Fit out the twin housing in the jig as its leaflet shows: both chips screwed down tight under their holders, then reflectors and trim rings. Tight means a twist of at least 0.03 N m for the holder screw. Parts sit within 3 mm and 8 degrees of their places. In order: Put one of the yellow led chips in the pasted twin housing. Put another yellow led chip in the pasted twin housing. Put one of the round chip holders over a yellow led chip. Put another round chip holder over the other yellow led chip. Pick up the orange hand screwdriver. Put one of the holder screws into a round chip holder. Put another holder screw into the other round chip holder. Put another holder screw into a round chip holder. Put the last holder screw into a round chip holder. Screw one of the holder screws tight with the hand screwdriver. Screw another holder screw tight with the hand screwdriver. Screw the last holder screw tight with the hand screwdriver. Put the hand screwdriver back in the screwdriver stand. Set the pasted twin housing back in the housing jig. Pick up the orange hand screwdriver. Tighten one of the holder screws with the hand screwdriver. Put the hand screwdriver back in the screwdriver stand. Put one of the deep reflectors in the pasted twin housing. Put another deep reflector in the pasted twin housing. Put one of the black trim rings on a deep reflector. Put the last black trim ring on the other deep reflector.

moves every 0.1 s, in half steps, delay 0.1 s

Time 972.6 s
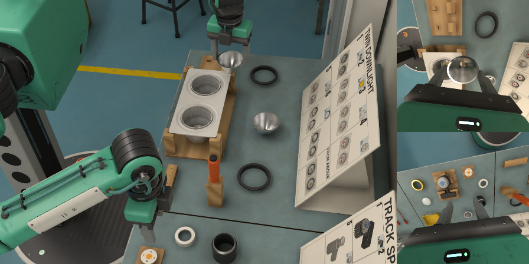C548 R469715381500600500518500598050e383687356 L509733524500600500594500465075e490693614

R499496502 L444502484
L449506487
L453512488
L459522490
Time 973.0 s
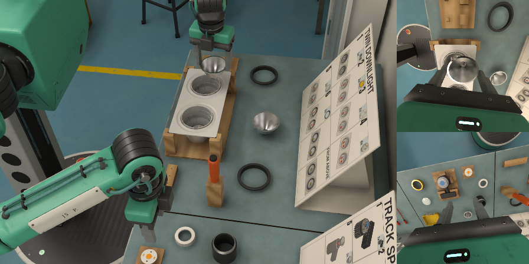C548 R469715381500600500518499598050e383687356 L497734521500600500594500465075e491694612

L466532493
L482536497
L493534502
L497530501
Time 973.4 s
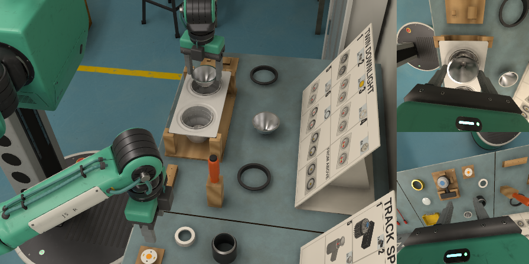C548 R469715381500600500518500598050e383687356 L492741519500600500594500465075e491698611

L497526501
L499516502
hold
hold
